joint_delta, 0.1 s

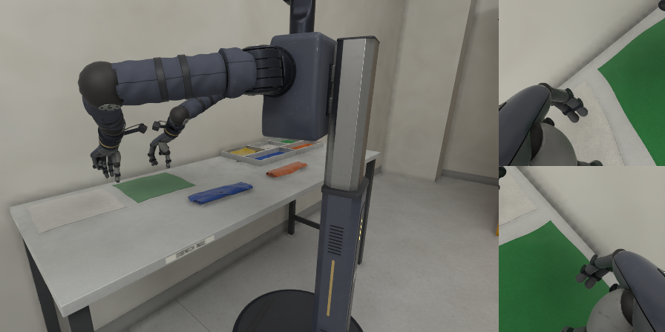R joints 88 2 -115 77 53 -61 93, 599 66 897, 0 0 -100, 100 2 0, 57, tips 14 11 125, 24 83 125, 6 83 125, -10 40 66, -22 39 60. L joints 83 51 -106 89 62 -37 39, 623 265 897, 0 0 -100, -97 26 0, 58, tips 15 -10 124, 24 -83 125, 6 -84 126, -10 -40 66, -21 -39 60. Torso joints 737. Base. Camera -250 834 1211, 47 -83 -29, -87 -49 0

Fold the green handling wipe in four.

R500497500499500498501501t500500500i500499500m500499500r500500500l500500499 L500503500502500502499499t500500500i500500500m500500500r500500500l500500500 B500500459
